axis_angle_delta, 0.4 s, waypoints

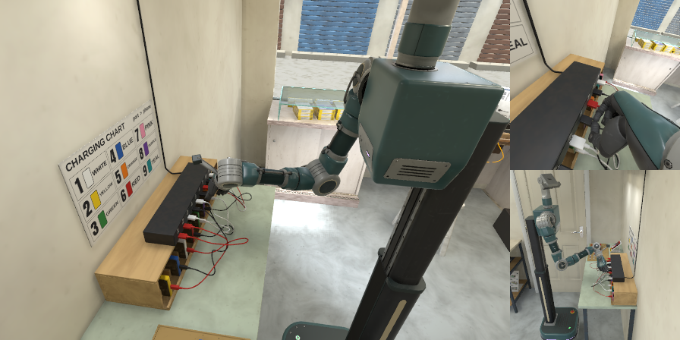R 521 -157 127, 46 3 -89, -2 -100 -5, 0, tips 17 41 107, 19 55 109, 6 43 74, -10 40 66, -22 39 60. Base. Camera 286 590 731, 8 -84 -54, -99 -12 3

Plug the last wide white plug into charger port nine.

position: 0.4 0.3 0.1; rotation: 0.21 -0.69 0.69 0.7; thumb: 0.1 -0.1 -0.1; index: 0.0 0.0 -0.1; middle: 0.0 0.0 0.0; ring: 0.0 0.0 0.0; little: 0.1 0.0 -0.1
base: 0.0 0.0 0.0
